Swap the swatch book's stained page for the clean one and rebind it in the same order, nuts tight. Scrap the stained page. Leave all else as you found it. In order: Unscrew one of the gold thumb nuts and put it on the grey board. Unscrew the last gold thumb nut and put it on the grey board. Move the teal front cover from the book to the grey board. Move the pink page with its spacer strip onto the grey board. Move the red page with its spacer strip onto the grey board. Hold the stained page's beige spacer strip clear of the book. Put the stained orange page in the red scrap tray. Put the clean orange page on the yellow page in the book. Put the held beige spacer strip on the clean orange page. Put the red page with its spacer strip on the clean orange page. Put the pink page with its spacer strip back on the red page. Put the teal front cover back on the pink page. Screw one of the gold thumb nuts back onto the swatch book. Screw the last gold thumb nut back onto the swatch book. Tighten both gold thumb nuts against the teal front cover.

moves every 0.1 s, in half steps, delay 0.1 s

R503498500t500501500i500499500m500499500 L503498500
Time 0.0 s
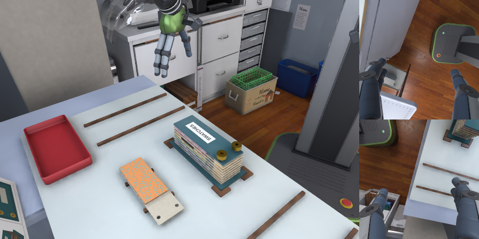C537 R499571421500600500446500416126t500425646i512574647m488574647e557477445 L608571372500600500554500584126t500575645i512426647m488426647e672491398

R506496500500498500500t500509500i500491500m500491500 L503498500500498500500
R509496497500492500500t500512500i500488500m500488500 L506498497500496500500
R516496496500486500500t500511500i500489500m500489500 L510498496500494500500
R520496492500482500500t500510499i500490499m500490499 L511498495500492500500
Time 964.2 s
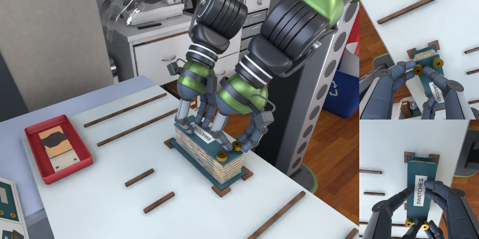C537 R510585365500600500569500572020t500481645i512518647m488518646e534495456 L529584347501600501402501481013t500516646i512485647m488486647e608501404

Lt500496498i500504499m500503499
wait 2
L501498501500514500500
L500498503500542500500
L500498503500564500500
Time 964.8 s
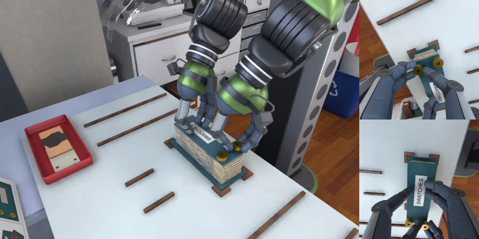C537 R510585365500600500569500572021t500481645i512518647m488518646e534495456 L529584347501600501401501485012t500515645i512486647m488487646e608501404

L500498503500578500500
L501498504500580500500
L501498504500580500500
L501498504501580501500
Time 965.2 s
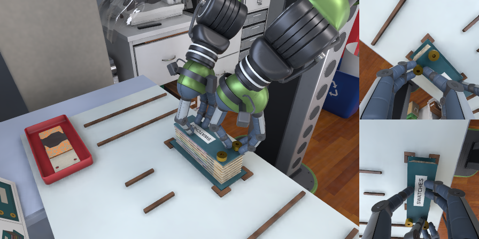C537 R510585365500600500569500572021t500481645i512518647m488518646e534495456 L529584348501600499405502531011t500515645i512486647m488487646e604501401

L501498504501580501500
L501498504500580500500
L501498501500580500500
Rt500501500 L501498501501580499500
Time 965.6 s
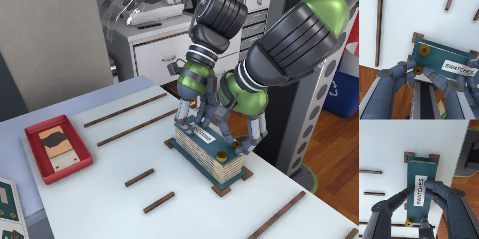C537 R510585365500600500569500572021t500481645i512518647m488518646e534495456 L529584348500600499431501573011t500515645i512486647m488487646e599501396

L503498503501580499500
L503498503501580499500
Ri500502501m500500501 L503498503500582500500
L503498503500566500500
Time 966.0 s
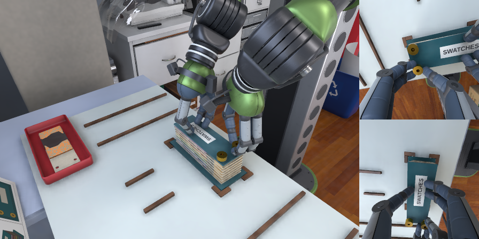C537 R510585365500600500569500572020t500481645i512518647m488518647e534495456 L530584348500600499475501597011t500515645i512486647m488487646e593500390

Rt500499500 L500498503501538499500
hold
L500498503
hold
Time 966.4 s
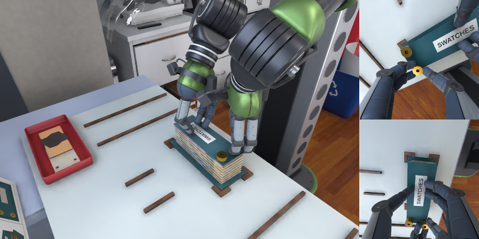C537 R510585365500600500569500572020t500481645i512518647m488518647e534495456 L530584348500600499498501600011t500515645i512485647m488487646e589499387

hold
Lt500499500i500502499m500501500
Lt500501500i500501500m500501500
Lt500502500i500499500m500499500
Lt500503500i500497500m500497500
Lt500504500i500496500m500496500
Li500496500m500496500
Rm500501500 Li500497500
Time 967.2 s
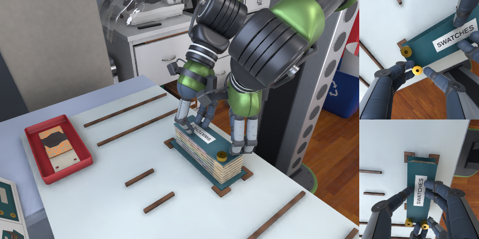C537 R510585365500600500569500572021t500480645i512518647m488518647e534495456 L530584348500600500497500600019t500518645i512482648m488483647e589499387

Rm500501500 Li500499499
Rm500501500 L500498500499480501500
Rm500500501 L500498500497444500500
Rm500500501 L499498501499410499500
Rm500499500 L499498501500392500500i500501500
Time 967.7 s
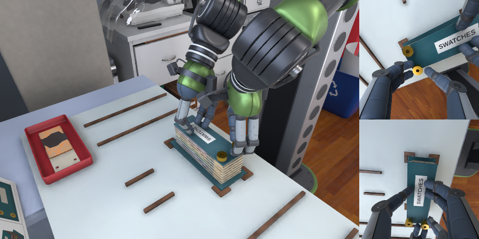C537 R510585365500600500569500572021t500481645i512518647m488518647e534495456 L530584348501600499485501599021t500520645i512480647m488482647e591500388

Rm500500499 L499498501500388503500
Rm500500499 L499500501499388501500
Rm500501500 L499500501499388501500
L497500500499386501500
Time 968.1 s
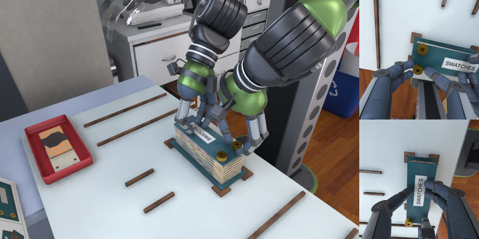C537 R510585365500600500569500572020t500481645i512518646m488518646e534495456 L530584348502600500427501568021t500520645i512481647m488481647e599501395

L499498499499386501500
Rt500501500 L499498499499388501500
L500498500499408501500
L499498501497446503500
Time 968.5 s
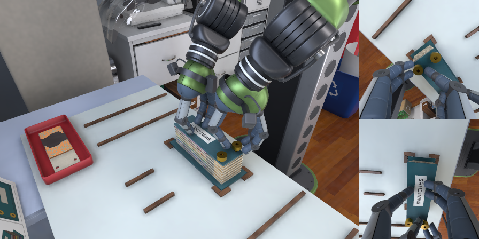C537 R510585365500600500569500572021t500481645i512518646m488518646e534495456 L529584347502600501400502504021t500520645i512481647m488481647e605501402

hold
hold
hold
hold
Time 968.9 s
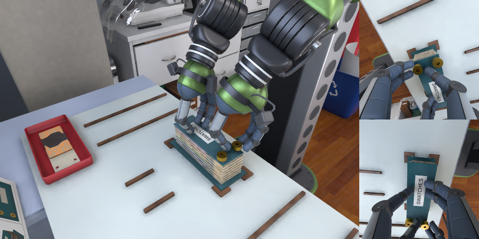C537 R510585365500600500569500572020t500481645i512518646m488518646e534495456 L529584347501600501402501481021t500520645i512481647m488481647e608501404

Lt500495500i500505500m500505500
hold
Rt500499500 Lt500495500i500505500m500505500
Rt500499501 Lt500499499i500501499m500501499
Lt500499499i500501499m500501499
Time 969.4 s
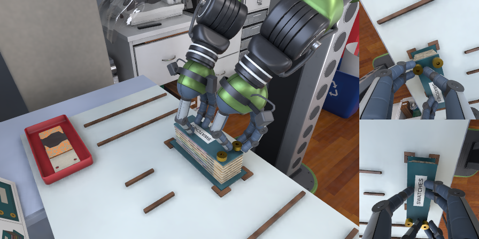C537 R510585365500600500569500572020t500481646i512518647m488519646e534495456 L529584347501600500402501481013t500516645i512484646m488486646e608501404

Rm500500501 Lt500497499i500503499m500503499
hold
Rm500499500
L500498503500514500500
L500498503500540500500
L500500503500564500500i500503499
L500500503500578500500
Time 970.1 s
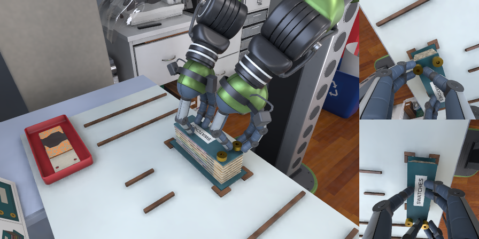C537 R510585365500600500569500572020t500481646i512518647m488518647e534495456 L529584347501600500401501490012t500515645i512485647m488487646e607501404

Rt500498500 L500500503500580500500
L500498503500580500500
L501498504500580500500
L501498501501582499500
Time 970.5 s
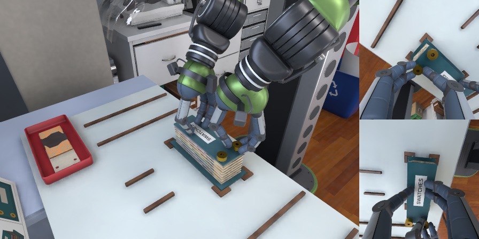C537 R510585365500600500569500572020t500481646i512518647m488518647e534495456 L529584348501600499407501537011t500515645i512485647m488487646e603501400

L501498501501582499500
L501498501501580499500
L503498503501580501500
L503500503500580500500
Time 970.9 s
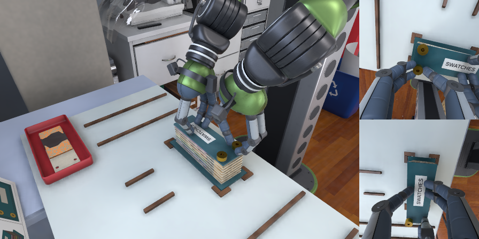C537 R510585365500600500569500572020t500481645i512518646m488518647e534495456 L529584348501600499436501577011t500515645i512485647m488487646e597501394

L501500501500580500500
L501498501501580499500
Ri500503501 L501498501501566499500
Rt500499500
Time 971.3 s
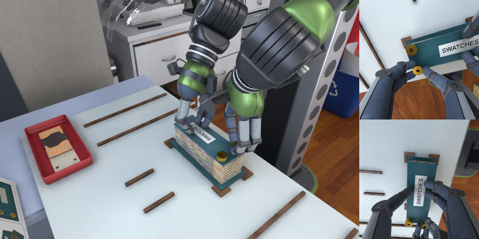C537 R510585365500600500569500572020t500481645i512518646m488518646e534495456 L530584348500600499481501598011t500515645i512485647m488487646e592500389

hold
L500498503500504500500
hold
hold
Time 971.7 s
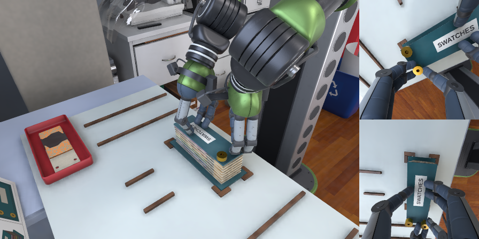C537 R510585365500600500569500572021t500480645i512518646m488518646e534495456 L530584348500600499498501600012t500515645i512485647m488487646e590499387

Rt500500501i500503502
Lt500499500i500501500m500501500
Lt500501500i500500501m500501500
Lt500502500i500498500m500498500
Lt500503500i500497500m500497500
Ri500503501 Lt500504500i500496499m500496500
Rt500500499
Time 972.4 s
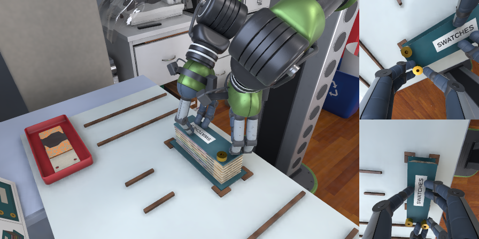C537 R510585365500600500569500572020t500481646i512518647m488518646e534495456 L530584348500600499498501600015t500517645i512484647m488485647e589499387

Li500499500
Lm500498500
L501500501499478499500
L499500501499442499500
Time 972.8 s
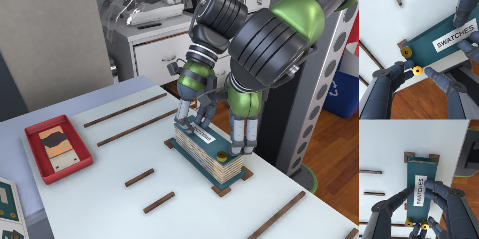C537 R510585365500600500569500572020t500481645i512518647m488518646e534495456 L530584348500600499498501600021t500520646i512481647m488482647e589499387

L499500501500410500500
L499498501500392500500
L499498501500388500500
L499498501499386501500
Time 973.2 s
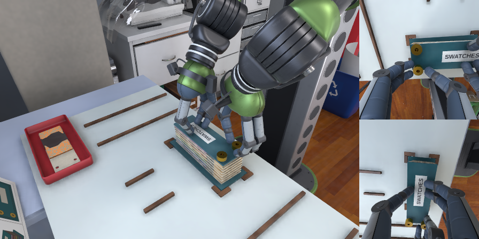C537 R510585365500600500569500572020t500481645i512518647m488518646e534495456 L529584348502600499447501585021t500520646i512481647m488481647e594500391

L499498501499386501500
L500498500499388501500
Rm500501500 L500498500499388501500
L500500500497388503500
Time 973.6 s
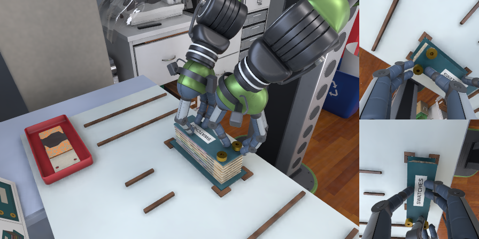C537 R510585365500600500569500572020t500481645i512518647m488518646e534495456 L529584348502600501405502530021t500520646i512481647m488481647e602501399

L500500500497408503500
L499498501497446503500
L499498501499478501500
hold
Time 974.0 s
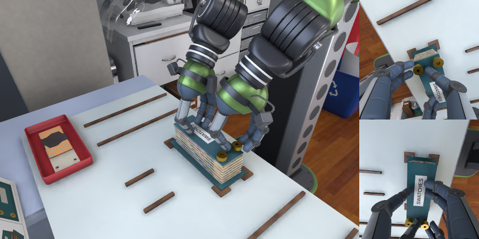C537 R510585365500600500569500572020t500481645i512518647m488518646e534495456 L529584347501600501402501482021t500520646i512481647m488481647e608501404

hold
hold
Lt500495500i500505500m500505500
hold
Lt500495500i500505500m500505500
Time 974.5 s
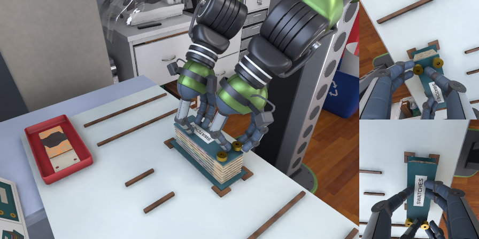C537 R510585365500600500569500572020t500481645i512518647m488518646e534495456 L529584347501600501402501480017t500518646i512483647m488483647e608501404

L500498500t500499499i500502499m500501499
Lt500499499m500500499
Lt500497499i500504499m500503499
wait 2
Ri500504501 L500498503500516500500
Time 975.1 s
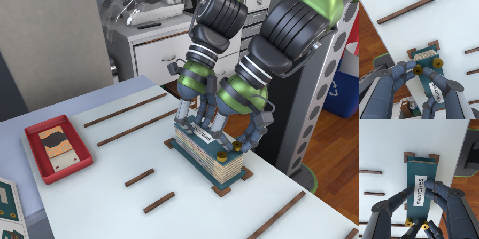C537 R510585365500600500569500572020t500481645i512518647m488518646e534495456 L529584347501600501402501481012t500515645i512485647m488486646e608501404

L500498503500542500500
L500498503500564500500t500497499
L500498503500576500500m500501500
Rm500499500 L501498504500580500500
